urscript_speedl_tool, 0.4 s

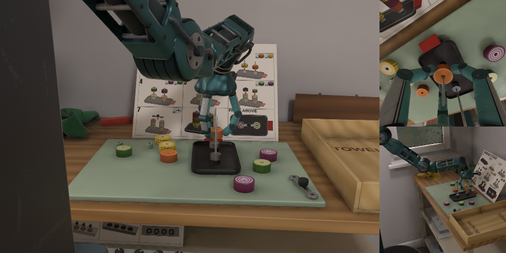R 62 258 841, 0 100 0, 48 0 -88, 35, tips 0 -25 152, 23 13 152, -22 13 152. Camera 331, 0 28 96, 100 0 0

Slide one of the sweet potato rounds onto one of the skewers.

speedl(in_tool([0.000, 0.000, 0.020, 0.00, 0.00, 0.00]), a=5)
rq_move(222)
set_thumb([0.000, 0.000, 0.000])
set_index([0.000, 0.000, 0.000])
set_middle([0.000, 0.000, 0.000])
